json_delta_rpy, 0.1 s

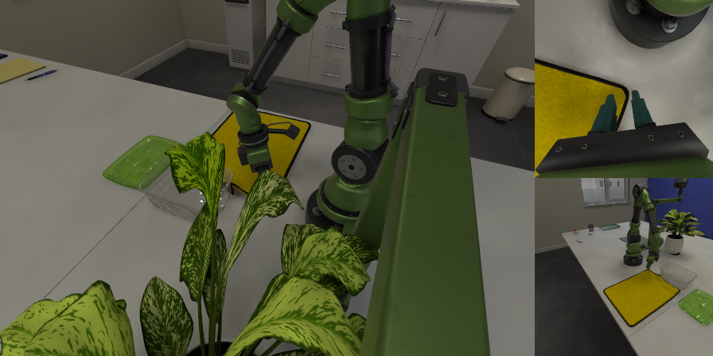R 192 1 57, -26 5 -96, -49 85 18, 29. Camera 12 426 548, 27 -64 -71, -92 -39 0

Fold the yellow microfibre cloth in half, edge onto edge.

{"arm": {"position": {"x": 6.4, "y": -15.6, "z": 15.2}, "grip": 0.40}}
